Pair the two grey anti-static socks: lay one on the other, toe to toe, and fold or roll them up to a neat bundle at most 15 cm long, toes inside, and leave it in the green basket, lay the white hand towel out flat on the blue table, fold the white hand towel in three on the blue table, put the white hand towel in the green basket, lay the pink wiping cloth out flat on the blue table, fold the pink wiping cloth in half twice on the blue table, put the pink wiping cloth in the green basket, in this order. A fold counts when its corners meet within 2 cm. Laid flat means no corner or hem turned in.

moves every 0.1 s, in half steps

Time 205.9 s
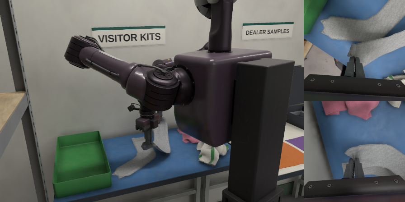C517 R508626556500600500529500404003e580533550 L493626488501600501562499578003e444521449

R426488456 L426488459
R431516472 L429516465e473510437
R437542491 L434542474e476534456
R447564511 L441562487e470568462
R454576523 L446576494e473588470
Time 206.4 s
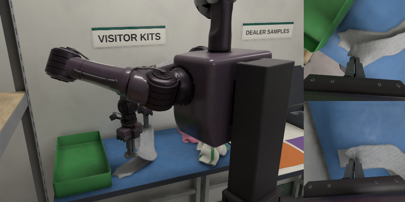C517 R490636553501600499529499404003e560540542 L474636481501600500562499578003e435528431

R458578524 L453578495e482578478
R467572521 L460574493e491556486
R478564515 L470562494e495550493
R486552512 L481550496e496542496
R493538507 L491538498e499526504
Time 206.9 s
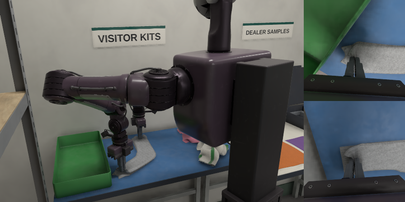C517 R481654557500600499529499404003e546554530 L465654480501600500562500578003e432544427

R500524503501500501510 L497524500501500501510e500514506
R504510501501500501509 L500510500
hold
hold
L503500500500500500497
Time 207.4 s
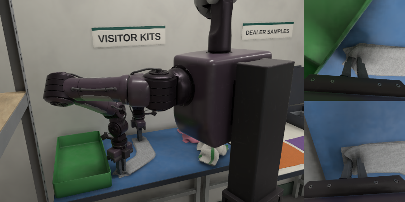C517 R481656558500600500529500404012e544557528 L464656480500600500562499578013e432546427

hold
hold
L501500499499500501503
hold
hold
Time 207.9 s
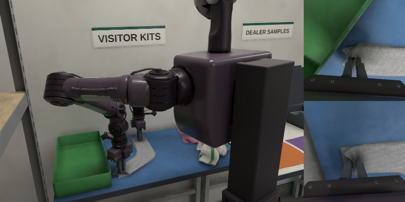C517 R481656558500600500529500404012e544557528 L464656480500600500562500578009e432546427

hold
hold
L504500498
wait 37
R506502500500500500510 L501500499500500500510
R503502508 L497500492
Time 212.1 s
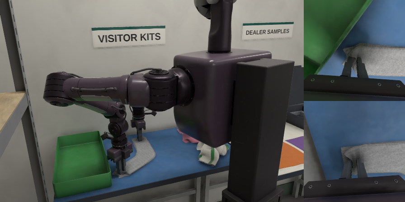C517 R481656558500600500529500404012e544557528 L464656480500600500562500578012e432546427

R501498514 L492498485
R502498510 L494498486
R504498501 L498498496
R506496505 L498496496
R503496511 L495494490
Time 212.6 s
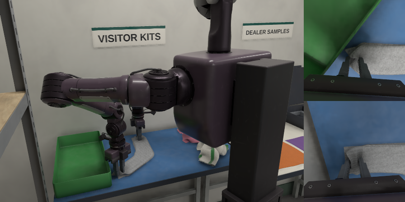C517 R480656562500600500529500404022e541560524 L462656477500600500562500578022e432546424

R500498511 L492498485
R500498508 L494502486
R503502506 L497504492
R507502501e500500500 L501502499
R508488497e506478517 L504488501
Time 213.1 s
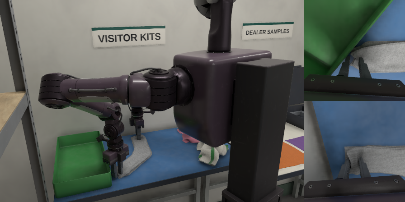C517 R479656564500600500529500404022e539562519 L461656475500600500562500578022e431545421

R510478495e505472524 L504476501
R507480495e505482513 L503480503
Re499496501
hold
hold
hold
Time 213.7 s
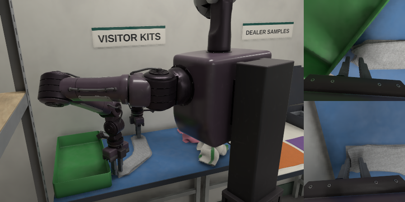C517 R479653563500600500529500404022e540558523 L461653475500600500562500578022e431544420

hold
R510496495
R513496495 L506498500
hold
R508498497
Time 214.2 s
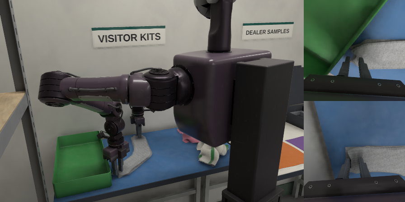C517 R480653563500600500529500404022e541557525 L461653476500600500562500578022e431544421

R507498495500500500500
hold
R508496497 L503498500
R511484494 L504486501
R518472492 L506474505500500500528
R536464487 L509470505
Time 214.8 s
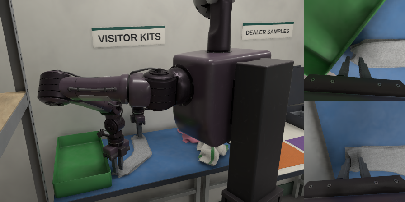C517 R481650563500600500529500404022e544553529 L462650476500600500562500578022e431543420

R555462485 L507472504
R574464484 L506478505501500499500
R587470482 L506488503
R591472481e590464547 L504494498501500499500
R594474481e586466536 L503496500504500498500
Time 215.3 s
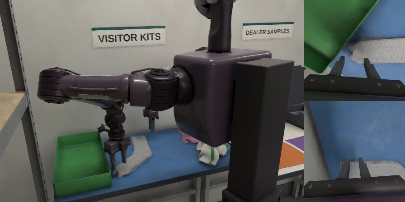C517 R501641559499600501529501404022e568540547 L463646477501600501562498578050e431542419

R597476481 L501496501
R598476482 L504496501501500499500
R597476483 L504496501501500499500
R596476485 L504496501
R594476484 L504496501501500499500
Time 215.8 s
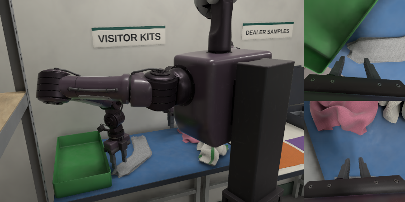C517 R527635554499600500529501404022e595534552 L463645478503600503562496578050e431542417

R596476482e583484495 L503496500503500497500
R594478484 L501496501
R589478484 L503496500503500500500
R575482487 L504496501
R555486491 L501496501501500499500
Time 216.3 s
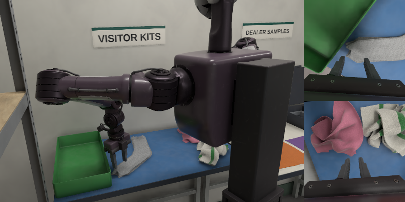C517 R551629550499600500529500404022e620532549 L464644478504600505562494578050e431542416

R530492495
hold
hold
hold
hold
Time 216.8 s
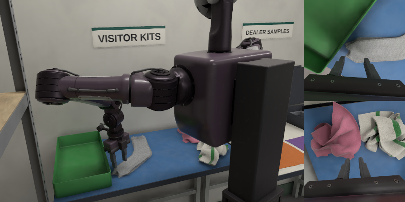C517 R555628550500600500529500404022e624532548 L464644479505600505562493578050e431542415

hold
hold
R497498500 L501498496
hold
R499500499
hold
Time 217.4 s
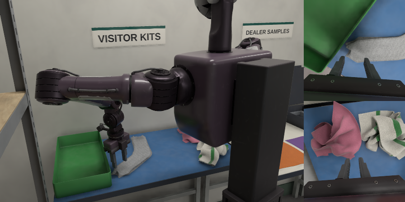C517 R554628550500600500529500404022e623532548 L464644478505600505562493578050e431542415

hold
L497518500500490500494
L496538502500478500500
L494548500500476500500
L493550502501478501500
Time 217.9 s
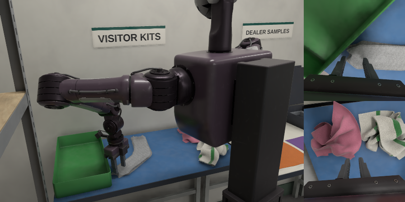C517 R554628550500600500529500404022e623532548 L462653479504600506550493586044e431545417

L496542502501484501500
L500526500500492500494e502508518
L503512500501498499500
L503508503503500500493
L504508504503500500500
